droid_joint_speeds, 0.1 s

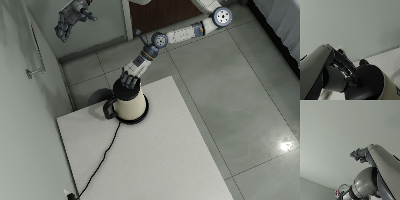R joints 43 0 -34 129 -15 -77 125, 491 22 1512, 64 75 17, 77 -64 -7, 96, tips 15 -12 123, 21 106 124, 4 106 125, -13 107 122, -28 104 102. L joints 25 65 -47 125 16 -37 53, 463 149 1173, 40 -18 -90, -84 33 -44, 5, tips 15 -37 125, 21 -56 125, 4 -57 125, -13 -58 122, -28 -59 109. Torso joints 829. Camera 967 499 2299, -37 -18 -91, -39 92 -2

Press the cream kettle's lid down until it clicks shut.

[0.00, 0.00, 0.01, -0.03, 0.01, 0.02, 0.00, 0.00, 0.000, 0.000, 0.000, 0.000, 0.000, 0.000, 0.000, 0.000, 0.000, 0.000, 0.000, 0.000, 0.000, 0.000, 0.000, 0.00, -0.03, -0.02, -0.05, -0.02, 0.02, -0.01, 0.95, 0.000, 0.000, 0.000, 0.000, 0.000, 0.000, 0.000, 0.000, 0.000, 0.000, 0.000, 0.000, 0.000, 0.000, 0.000, 0.000]
